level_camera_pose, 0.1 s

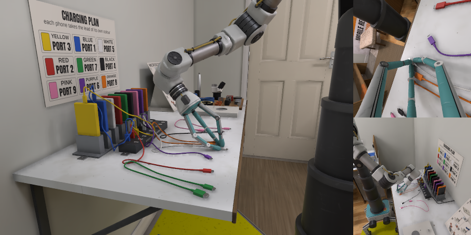R 132 272 692, 58 74 -34, -64 67 37, 6, tips 0 -7 200, 11 3 201, -10 3 201. Base. Camera 286, 0 25 97, 100 2 0
R533568423558574466436567537006t500500500i500500500m500500500 B500500500

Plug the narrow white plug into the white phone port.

R533568423558574466436567537004i492506497m506507497
